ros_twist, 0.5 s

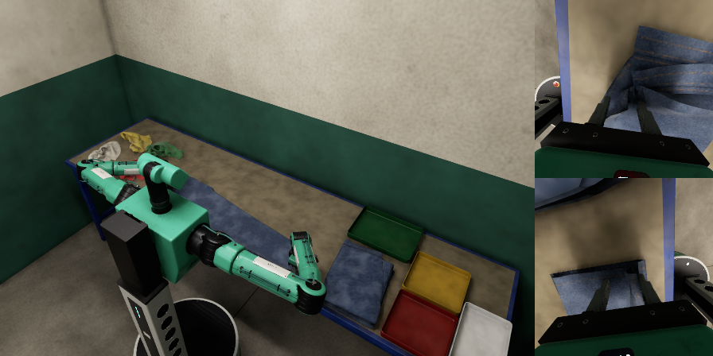R 396 -444 31, 1 0 -100, -100 -1 -1, 51. L 419 438 34, 1 0 -100, 100 0 1, 50. Base. Camera -583 -945 1470, 64 44 -63, 57 -82 0

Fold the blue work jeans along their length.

right_twist: {linear: {x: -0.071, y: 0.000, z: 0.000}, angular: {x: 0.00, y: 0.01, z: 0.00}}
right_gripper: {position: 0.051}
left_twist: {linear: {x: -0.072, y: -0.001, z: 0.000}, angular: {x: 0.00, y: 0.01, z: 0.00}}
left_gripper: {position: 0.050}
cmd_vel: {linear: {x: 0.000, y: 0.000}, angular: {z: 0.000}}
